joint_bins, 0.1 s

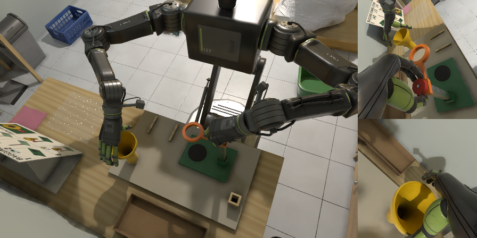R joints 91 49 -87 100 -114 65 -135, 565 -195 147, 1 1 -100, 98 19 1, 96, tips 15 -29 113, 21 122 113, 4 123 114, -13 123 111, -29 119 90. L joints 106 52 -89 101 120 -69 -30, 447 144 242, 1 1 -100, -18 98 1, 32, tips 16 -23 124, 25 -69 125, 6 -71 126, -10 -43 56, -22 -42 51. Torso joints 379. Base. Camera 776 244 947, -42 -31 -85, -42 90 -12

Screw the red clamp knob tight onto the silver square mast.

128 128 128 128 128 128 128 255 128 128 128 128 128 128 128 128 128 128 128 128 128 128 128 142 131 112 142 107 140 176 137 128 128 128 127 128 128 128 130 128 128 128 128 129 130 128 129 128 128 128
